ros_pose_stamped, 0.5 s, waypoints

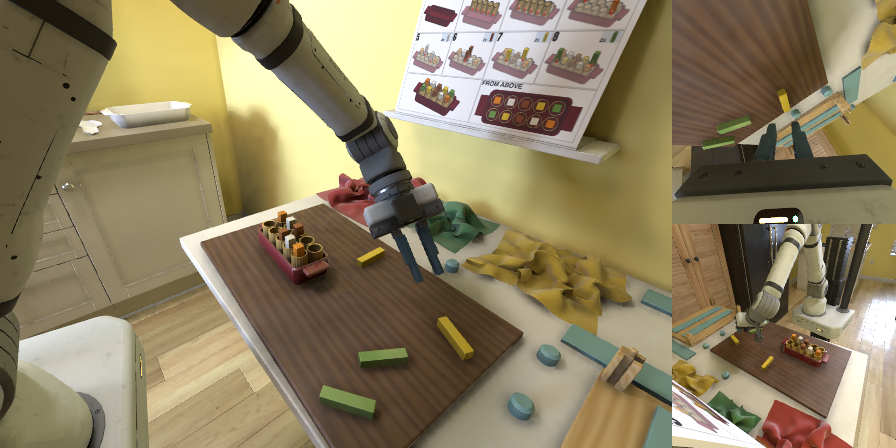R 589 -65 108, 3 -69 -72, 89 -30 33, 21. Camera 285 -316 404, 43 75 -51, 87 -50 1
pose: {position: {x: 0.5894, y: -0.0646, z: 0.1084}, orientation: {x: 0.786, y: 0.493, z: -0.184, w: 0.323}}
gripper: {position: 0.0211}

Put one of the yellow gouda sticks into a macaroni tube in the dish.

pose: {position: {x: 0.6090, y: -0.0966, z: 0.0682}, orientation: {x: 0.733, y: 0.563, z: -0.296, w: 0.240}}
